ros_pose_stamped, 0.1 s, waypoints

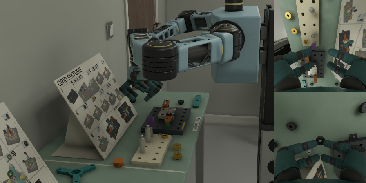R 417 -159 63, 2 5 -100, -98 21 -1, 11, tips 19 -13 109, 19 14 109, -19 9 106, -19 -9 106. L 351 190 151, 0 0 -100, 100 -1 0, 32, tips 19 24 109, 19 -24 109, -19 -24 109, -19 25 109. Base. Camera 17 1439 596, 25 -92 -30, -97 -25 -5
right_pose: {position: {x: 0.4167, y: -0.1593, z: 0.0627}, orientation: {x: -0.629, y: 0.777, z: 0.011, w: 0.022}}
right_gripper: {position: 0.0110}
right_thumb: {thumb_x: 0.0186, thumb_y: -0.0133, thumb_z: 0.1088}
right_index: {index_x: 0.0186, index_y: 0.0139, index_z: 0.1089}
right_middle: {middle_x: -0.0186, middle_y: 0.0088, middle_z: 0.1059}
right_ring: {ring_x: -0.0186, ring_y: -0.0086, ring_z: 0.1057}
left_pose: {position: {x: 0.3506, y: 0.1900, z: 0.1508}, orientation: {x: -0.709, y: -0.705, z: 0.001, w: 0.001}}
left_gripper: {position: 0.0321}
left_thumb: {thumb_x: 0.0186, thumb_y: 0.0240, thumb_z: 0.1090}
left_index: {index_x: 0.0186, index_y: -0.0243, index_z: 0.1091}
left_middle: {middle_x: -0.0186, middle_y: -0.0238, middle_z: 0.1091}
left_ring: {ring_x: -0.0186, ring_y: 0.0245, ring_z: 0.1091}
base: {forward: 0.0000, left: 0.0000, turn_left: 0.000}

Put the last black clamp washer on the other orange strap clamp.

right_pose: {position: {x: 0.3347, y: -0.0629, z: 0.0884}, orientation: {x: -0.672, y: 0.740, z: 0.019, w: 0.016}}
right_gripper: {position: 0.0000}
right_thumb: {thumb_x: 0.0186, thumb_y: -0.0108, thumb_z: 0.1073}
right_index: {index_x: 0.0186, index_y: 0.0105, index_z: 0.1068}
right_middle: {middle_x: -0.0186, middle_y: 0.0100, middle_z: 0.1064}
right_ring: {ring_x: -0.0186, ring_y: -0.0088, ring_z: 0.1060}
left_pose: {position: {x: 0.3506, y: 0.1899, z: 0.1509}, orientation: {x: -0.709, y: -0.705, z: 0.007, w: -0.002}}
left_thumb: {thumb_x: 0.0186, thumb_y: 0.0241, thumb_z: 0.1089}
left_index: {index_x: 0.0186, index_y: -0.0250, index_z: 0.1089}
left_middle: {middle_x: -0.0186, middle_y: -0.0233, middle_z: 0.1084}
left_ring: {ring_x: -0.0186, ring_y: 0.0243, ring_z: 0.1091}
base: {forward: -0.0004, left: -0.0001, turn_left: -0.001}
